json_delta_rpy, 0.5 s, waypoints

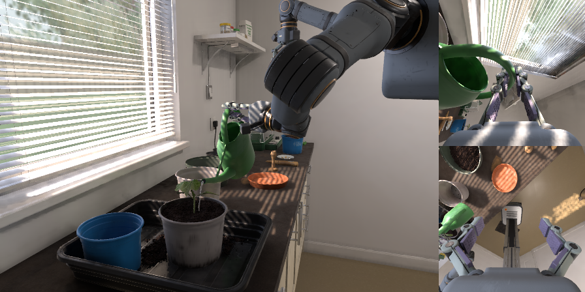R 625 15 497, 0 0 -100, 0 -100 0, 106. L 438 379 356, 92 38 12, -22 24 94, 13. Camera -396 807 425, 89 -42 -19, -43 -90 -1

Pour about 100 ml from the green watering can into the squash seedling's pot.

{"right": {"position": {"x": -0.3, "y": -0.2, "z": 0.1}, "rotation": {"roll": 0.1, "pitch": -0.1, "yaw": 0.0}}, "left": {"position": {"x": -0.3, "y": 0.0, "z": 1.0}, "rotation": {"roll": -0.2, "pitch": -0.3, "yaw": 0.0}, "grip": 0.00}}
